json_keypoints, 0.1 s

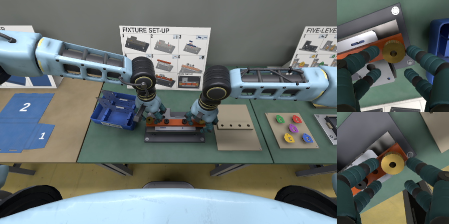R 364 -119 108, 0 0 -100, -60 -80 0, 36, tips 18 -26 131, 19 26 132, -19 25 131, -19 -25 131. L 397 69 107, 0 0 -100, 32 95 0, 35, tips 19 25 131, 19 -26 131, -19 -26 131, -19 25 131. Base. Head 0 58. Camera 122 0 582, 53 0 -85, 0 -100 0
{"right": {"points": [364.0, -119.8, 227.6, 381.1, -97.2, 107.7, 347.5, -141.7, 107.5], "thumb": [18.3, -26.2, 131.5], "index": [18.6, 25.8, 131.6], "middle": [-18.6, 25.3, 131.2], "ring": [-18.6, -25.2, 131.1]}, "left": {"points": [397.2, 68.4, 227.1, 405.8, 94.7, 107.1, 388.1, 42.8, 107.0], "thumb": [19.1, 25.4, 131.4], "index": [18.6, -25.7, 130.6], "middle": [-18.6, -25.5, 130.8], "ring": [-18.6, 25.1, 130.8]}, "base": [0.0, 0.0, 0.000], "head": [0.001, 1.015]}

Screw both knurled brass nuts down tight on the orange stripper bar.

{"right": {"points": [364.0, -120.3, 227.4, 380.6, -97.6, 107.5, 347.8, -142.4, 107.3], "thumb": [18.3, -25.9, 131.5], "index": [18.6, 25.5, 131.5], "middle": [-18.6, 24.8, 131.4], "ring": [-18.6, -24.8, 131.1]}, "left": {"points": [398.2, 68.7, 227.6, 406.2, 95.2, 107.7, 389.5, 42.8, 107.5], "thumb": [19.1, 25.9, 131.0], "index": [18.6, -25.8, 130.5], "middle": [-18.6, -24.8, 130.6], "ring": [-18.6, 24.8, 130.7]}, "base": [-0.1, -0.1, 0.000]}
